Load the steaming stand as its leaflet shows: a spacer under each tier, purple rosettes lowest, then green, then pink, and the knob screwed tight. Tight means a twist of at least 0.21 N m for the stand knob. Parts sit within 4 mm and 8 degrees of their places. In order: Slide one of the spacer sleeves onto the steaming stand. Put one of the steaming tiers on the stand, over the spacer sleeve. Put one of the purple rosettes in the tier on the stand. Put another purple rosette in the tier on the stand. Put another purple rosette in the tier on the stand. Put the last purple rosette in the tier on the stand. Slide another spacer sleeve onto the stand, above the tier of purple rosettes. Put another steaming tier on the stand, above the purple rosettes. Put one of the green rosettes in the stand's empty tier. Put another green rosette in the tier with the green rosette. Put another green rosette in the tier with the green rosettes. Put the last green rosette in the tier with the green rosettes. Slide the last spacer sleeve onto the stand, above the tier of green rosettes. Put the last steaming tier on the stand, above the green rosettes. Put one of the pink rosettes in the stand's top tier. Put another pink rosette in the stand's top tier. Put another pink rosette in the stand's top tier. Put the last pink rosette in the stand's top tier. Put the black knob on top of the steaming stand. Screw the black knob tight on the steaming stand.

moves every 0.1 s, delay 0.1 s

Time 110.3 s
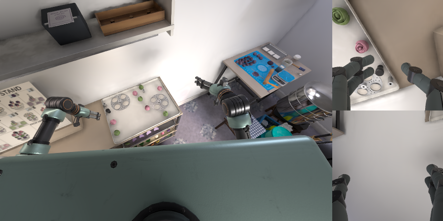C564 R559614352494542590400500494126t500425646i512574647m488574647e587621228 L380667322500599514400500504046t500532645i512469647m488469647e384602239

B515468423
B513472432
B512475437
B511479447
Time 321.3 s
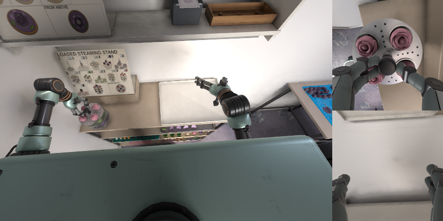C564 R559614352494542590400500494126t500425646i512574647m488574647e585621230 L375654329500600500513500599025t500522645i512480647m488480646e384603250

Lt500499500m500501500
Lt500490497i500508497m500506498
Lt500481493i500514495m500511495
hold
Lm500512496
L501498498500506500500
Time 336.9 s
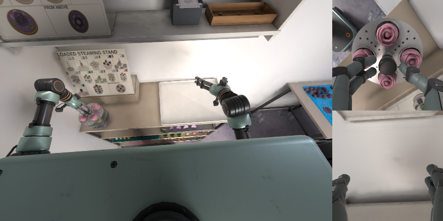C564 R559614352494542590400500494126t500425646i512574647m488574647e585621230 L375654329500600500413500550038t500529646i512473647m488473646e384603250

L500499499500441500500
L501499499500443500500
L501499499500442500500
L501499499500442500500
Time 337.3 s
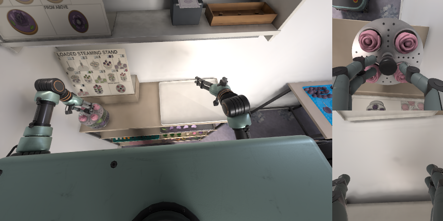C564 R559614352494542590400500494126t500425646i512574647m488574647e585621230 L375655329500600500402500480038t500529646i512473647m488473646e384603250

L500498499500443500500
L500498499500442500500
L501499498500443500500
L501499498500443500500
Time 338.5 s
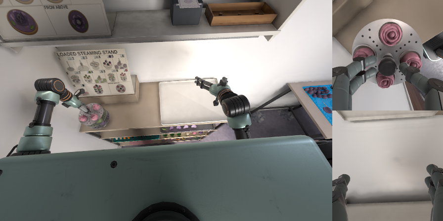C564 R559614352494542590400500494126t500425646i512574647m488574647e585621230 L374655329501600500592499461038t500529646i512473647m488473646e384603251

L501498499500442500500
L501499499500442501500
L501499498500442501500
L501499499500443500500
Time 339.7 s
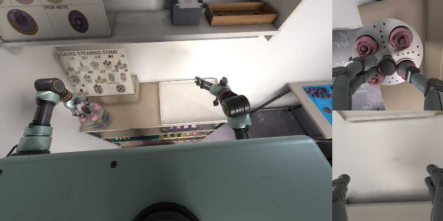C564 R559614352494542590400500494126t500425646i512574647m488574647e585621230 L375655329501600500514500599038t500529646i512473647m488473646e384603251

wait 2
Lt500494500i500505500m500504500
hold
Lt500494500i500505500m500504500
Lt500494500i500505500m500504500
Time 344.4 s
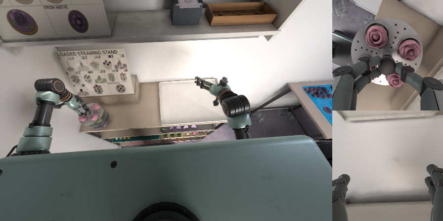C564 R559614352494542590400500494126t500425646i512574647m488574647e585621230 L374655329500600500465500594020t500520645i512482646m488483646e384603250

L501500498500512500500
hold
hold
Lt500482493i500515495m500512496
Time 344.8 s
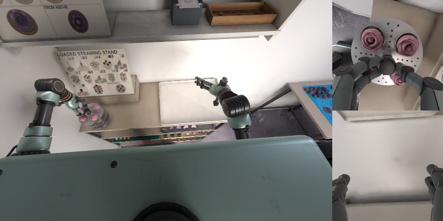C564 R559614352494542590400500494126t500425646i512574647m488574647e585621230 L375655329500600500476500597022t500521646i512481647m488483646e384603250

Lt500494498i500505499m500504499
Lt500501500i500499500m500499500
Lt500502500i500498500m500498500
Lt500502500i500497500m500496500
Lt500503500i500496500m500496500
Lt500506499i500494500m500492500
Lt500506499
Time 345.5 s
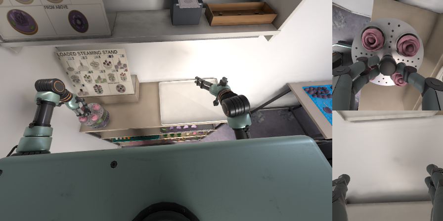C564 R559614352494542590400500494126t500425646i512574647m488574647e585621230 L375655329500600500476500597031t500525646i512477647m488478646e384603250

Lt500503500
Li500498500
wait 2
L501498499500498500500
L501498499500489500500
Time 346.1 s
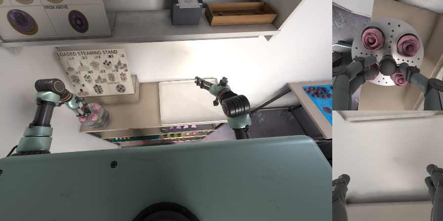C564 R559614352494542590400500494126t500425646i512574647m488574647e585621230 L375655329500600500475500597038t500528646i512473647m488473646e384603250

L500498499500476500500
L500499499500461500500
L501499499500450500500
L501499499500444500500
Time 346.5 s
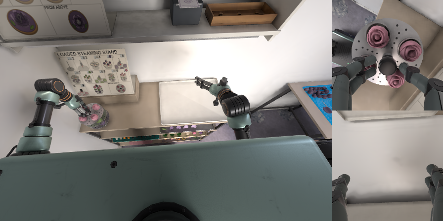C564 R559614352494542590400500494126t500425646i512574647m488574647e585621230 L374655329500600500439500579038t500528646i512473647m488473646e384603250

L501499499500443500500
L501499499500442500500
L501499499500442500500
L501499499500443500500
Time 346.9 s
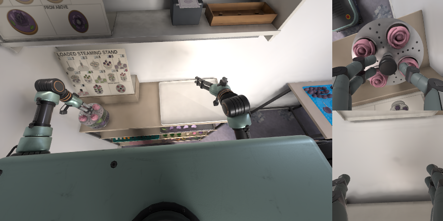C564 R559614352494542590400500494126t500425646i512574647m488574647e585621230 L375655329500600500401500511038t500528646i512473647m488473646e384603250

L500499499500442500500
L500498499500442500500
L500498499500442500500
L501499499500443500500
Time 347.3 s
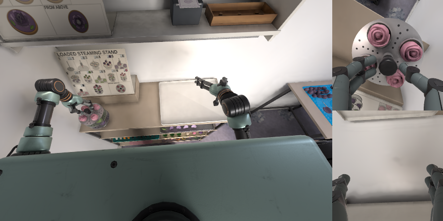C564 R559614352494542590400500494126t500425646i512574647m488574647e585621230 L374655329500600500424500435038t500528646i512473647m488473646e384603250

L501499499500443500500
L501499499500443500500
L501499499500443500500
L501499499500442500500
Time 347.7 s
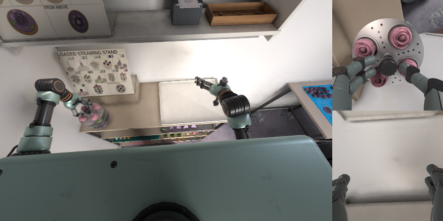C564 R559614352494542590400500494126t500425646i512574647m488574647e585621230 L375655329500600500485500401038t500528646i512473647m488473646e384603250

L500499499500443500500
L500499499500442500500
L500499499500442500500
L501498498500442500500
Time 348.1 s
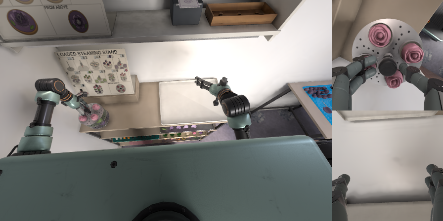C564 R559614352494542590400500494126t500425646i512574647m488574647e585621230 L375655329500600500569500428038t500528646i512473647m488473646e384603251

L501498498500443500500
L501499499500442500500
L501499499500442500500
L501499499500442500500
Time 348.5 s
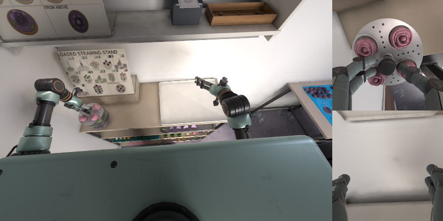C564 R559614352494542590400500494126t500425646i512574647m488574647e585621230 L375655329501600500600499501038t500528646i512473647m488473646e384603251

L501499499500442501500
L501499499500442500500
L501499499500444500500
L500499499500454500500
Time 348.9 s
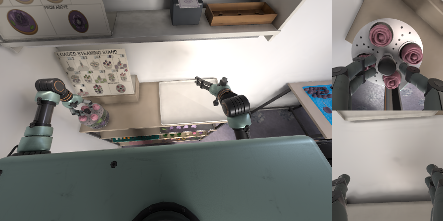C564 R559614352494542590400500494126t500425646i512574647m488574647e585621230 L375655329500600500575500566038t500528646i512473647m488473646e384603250

L501499499500465500500
L501498499500470500500
L500498499500473500500
L500499499500483500500
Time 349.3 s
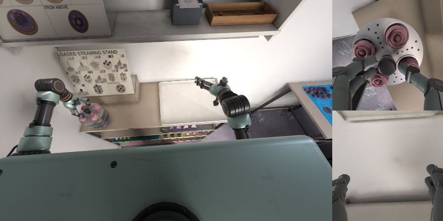C564 R559614352494542590400500494126t500425646i512574647m488574647e585621230 L375655329501600500528500596038t500528646i512473647m488473646e384603250

L501499499500494501500
hold
L501499499500500500500
hold
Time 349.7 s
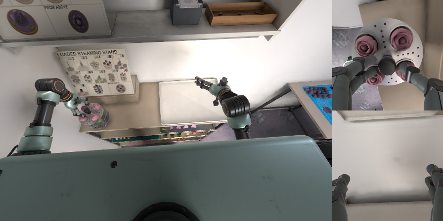C564 R559614352494542590400500494126t500425646i512574647m488574647e585621230 L375655329500600500513500599038t500528646i512473647m488473646e384603250

hold
Lt500495500i500504500m500504500
Li500505500m500505500
Lt500495500i500505500
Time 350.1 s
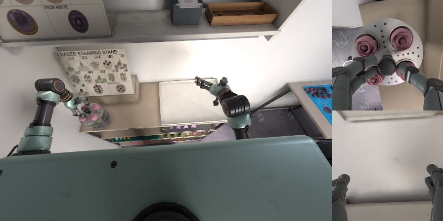C564 R559614352494542590400500494126t500425646i512574647m488574647e585621230 L375655329500600500513500599032t500525646i512476647m488476646e384603251

Lt500495500i500505500m500505500
Lt500495500i500505500m500505500
Lt500497500i500505500m500505500
Lt500500499i500501500m500505500
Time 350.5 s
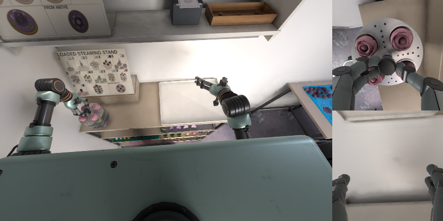C564 R559614352494542590400500494126t500425646i512574647m488574647e585621230 L375655329500600500513500599024t500522646i512480647m488481647e384603251

Lt500494498i500504499m500503499
Lt500485495i500510497m500509497
Lt500477491i500516494m500514494
L501499499500502500500t500482493i500513495m500511496
L501499498500511500500
L501499498500523500500m500511496
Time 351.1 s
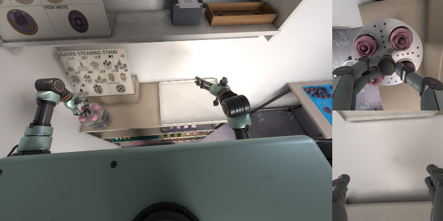C564 R559614352494542590400500494126t500425646i512574647m488574647e585621230 L375655329500600500515500599021t500520645i512481647m488482646e384603250

L501499498500538500500
L500500498500550500500t500481492i500514495m500513495
L500500498501556500500
L500500499501556500500t500480491i500515494
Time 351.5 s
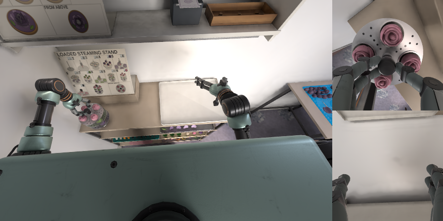C564 R559614352494542590400500494126t500425646i512574647m488574647e585621230 L375655329500600500567500575021t500520645i512481647m488482646e384603250

L500501499500557500500t500478490i500517493m500515494
L500501499500557500500t500477490i500518493m500516494
L500501499500557500500
L500502500500556500500
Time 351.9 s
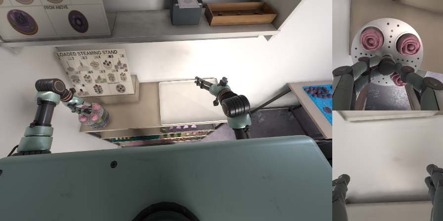C564 R559614352494542590400500494126t500425646i512574647m488574647e585621230 L375655329500600500600500503020t500519645i512481646m488482646e384604251

L500502500500556500500
L500502500501556500500
L500503500500557500500
L500503500500555500500
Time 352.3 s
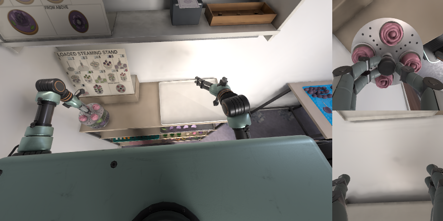C564 R559614353494542590400500494126t500425646i512574647m488574647e584621231 L374655329500600500572500430020t500519645i512481646m488482646e384604251

L501503500500546500500
L501504500500538499500
L501504501500532499500
L501504501500530499500
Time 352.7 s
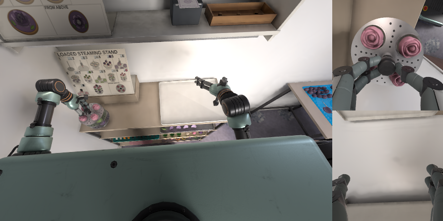C564 R559614353494542590400500494126t500425646i512574647m488574647e585621231 L374655329500600500523500403020t500519645i512482646m488482646e384604251

L501504500500530500500
L502504500500531500500
L502505500500531500500
L502505500500530499500
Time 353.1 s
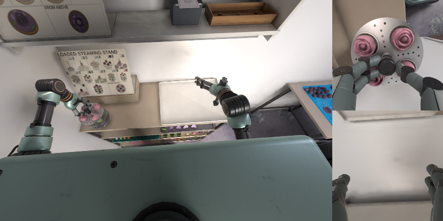C564 R559614353494542590400500494126t500425646i512574647m488574647e585621231 L374655329500600500480500402020t500519645i512482646m488482646e384604251

L502505500500530499500
L502505500500530499500
L502505500500530500500
L502506500500531500500
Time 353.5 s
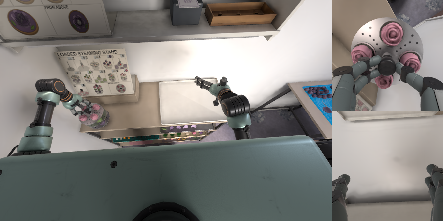C564 R559614353494542590400500494126t500425646i512574647m488574647e585621231 L374655329500600500437500422020t500519645i512482646m488482646e384604251

L502506500500530500500
L502506500500529499500
L502506500500525499500
L502506500499519499500
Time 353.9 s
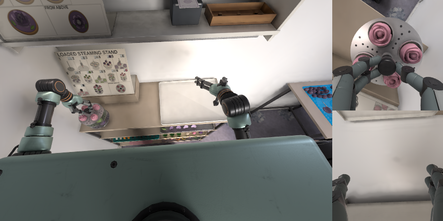C564 R559614353494542590400500494126t500425646i512574647m488574647e584621231 L374655330500600501411500454020t500519645i512482646m488483646e384604251

L502506499499516500500
L503506499500514500500
L502506499500509499500
hold
